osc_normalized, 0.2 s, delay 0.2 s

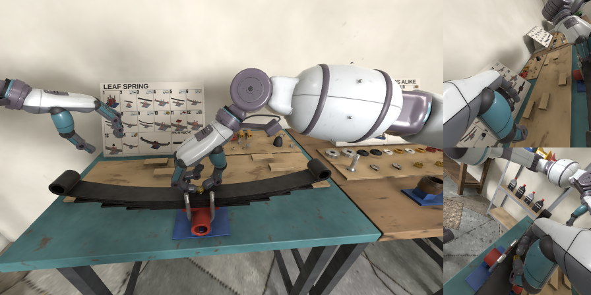R 575 28 99, -2 7 -100, -27 96 7, 3, tips 24 40 133, 27 73 135, 8 55 91. L 718 298 169, 17 -20 -97, -63 73 -26, 57, tips 21 -19 153, 30 -97 155, 6 -96 155. Base. Head -4 31. Camera 269 -6 399, 85 -6 -52, -7 -100 0

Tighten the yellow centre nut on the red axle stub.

[0.001, -0.007, -0.001, -0.001, 0.001, -0.194, 1.00, -0.004, 0.008, -0.005, 0.003, -0.008, -0.004, -0.005, 0.000, -0.008, 0.000, 0.000, 0.000, 0.000, 0.000, 0.000, 0.05, 0.000, 0.000, 0.000, 0.000, 0.000, 0.000, 0.000, 0.000, 0.000, 0.000, 0.000, 0.000, 0.000, 0.000]
